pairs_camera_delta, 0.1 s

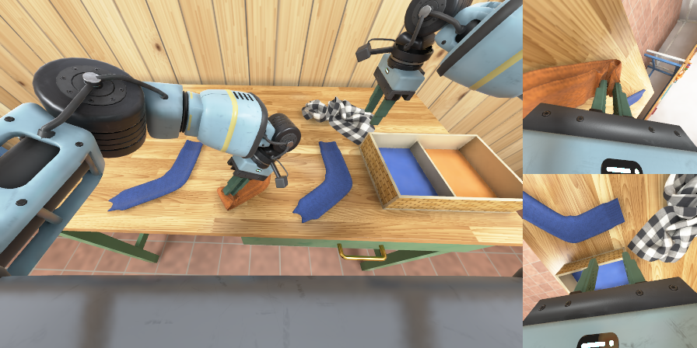R 296 -160 462, 0 58 82, 10 -81 57, 44. L -85 45 483, -63 67 39, -63 -14 -77, 13. Base. Head 0 55. Camera 1252, 0 -57 -82

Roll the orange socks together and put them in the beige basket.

R: position x=+0 y=+0 z=+0 rotation rx=+0.1 ry=+0.1 rz=+0.0 | L: position x=+5 y=-6 z=-4 rotation rx=+0.0 ry=+0.2 rz=-0.1
